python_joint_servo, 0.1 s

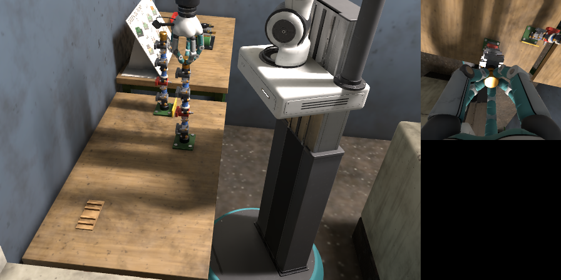R joints 37 -2 141 0 41 114, 318 -196 363, 0 0 -100, -87 -48 0, 24, tips 0 -19 146, 19 -5 147, 13 17 146, -10 17 146, -18 -5 146. Torso joints 852. Base. Camera 618 1004 937, -26 -76 -60, -96 28 6
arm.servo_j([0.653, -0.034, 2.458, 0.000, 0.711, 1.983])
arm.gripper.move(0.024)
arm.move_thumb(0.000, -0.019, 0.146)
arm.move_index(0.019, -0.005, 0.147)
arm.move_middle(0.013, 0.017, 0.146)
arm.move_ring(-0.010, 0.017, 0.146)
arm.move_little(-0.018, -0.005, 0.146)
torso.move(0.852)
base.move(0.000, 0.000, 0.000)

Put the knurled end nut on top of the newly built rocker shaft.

arm.servo_j([0.653, -0.029, 2.454, 0.000, 0.720, 2.436])
arm.gripper.move(0.009)
arm.move_thumb(0.002, -0.005, 0.138)
arm.move_index(0.005, 0.001, 0.139)
arm.move_middle(0.000, 0.006, 0.138)
arm.move_ring(0.003, 0.000, 0.134)
arm.move_little(-0.001, -0.001, 0.136)
